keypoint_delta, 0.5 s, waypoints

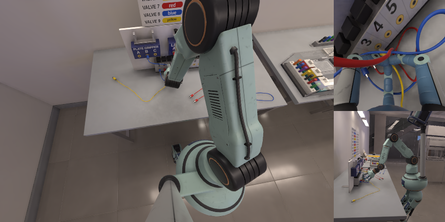R 27 622 539, -1 66 75, 29 72 -62, 1, tips 0 -9 130, 8 2 133, -8 2 133. Base. Head -9 68. Camera 661, 0 93 37, 100 0 0

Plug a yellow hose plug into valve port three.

R497501516501502498498496504t500506496i485494489m514495489 B500500500
